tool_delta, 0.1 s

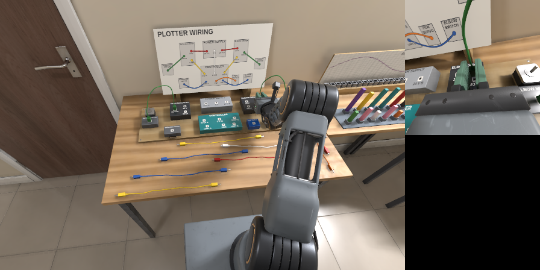R 267 603 705, -12 22 97, 99 0 12, 14. Base. Head -7 52. Camera 693, 0 78 62, 100 0 0

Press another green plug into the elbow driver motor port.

R498500500500500500486 B500500500
